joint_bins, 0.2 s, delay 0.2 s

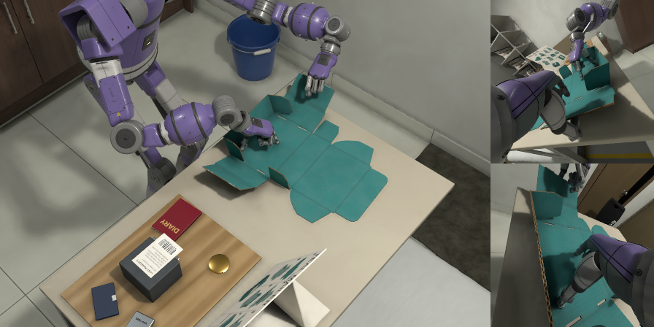R joints 60 27 -48 102 41 -66 2, 495 -16 813, 2 0 -100, 66 75 1, 69, tips 15 -12 123, 15 102 125, 6 44 75, -10 40 66. L joints 60 35 -14 73 91 -87 -74, 532 223 866, 6 -29 -95, -18 94 -30, 30, tips 16 -15 107, 16 -78 107, 6 -43 74, -10 -40 66. Torso joints 425. Base. Camera 1220 -1008 2246, -39 49 -78, 80 60 -3

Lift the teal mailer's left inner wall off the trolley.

128 128 128 128 128 128 128 145 128 128 128 128 128 128 128 128 128 128 128 128 133 123 123 146 123 130 152 77 128 128 128 128 128 128 128 128 128 128 128 128 128 128 128 128
